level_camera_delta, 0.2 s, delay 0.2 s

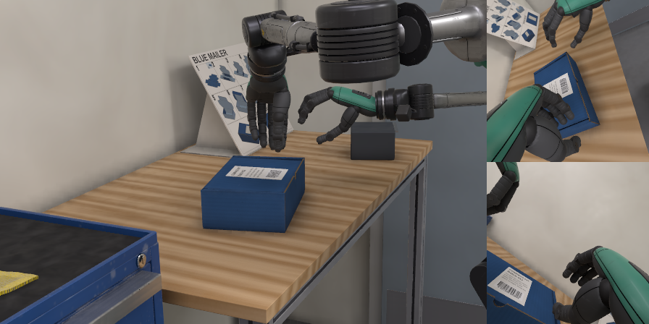R 133 325 1438, -73 67 15, -65 -74 15, 40, tips 15 19 125, 21 74 125, 4 74 125, -12 75 122, -28 77 109. L 53 305 1237, -1 99 -14, -6 -14 -99, 26, tips 15 -26 124, 21 -67 125, 4 -67 125, -13 -68 122, -28 -70 109. Base. Camera 484, -1 26 96, 100 3 0

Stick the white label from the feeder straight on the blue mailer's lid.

R503501500500500500501t500499500i500501500m500500499l500500500 L500500500500500500500t500500500i500500500m500499500r500500500l500500500
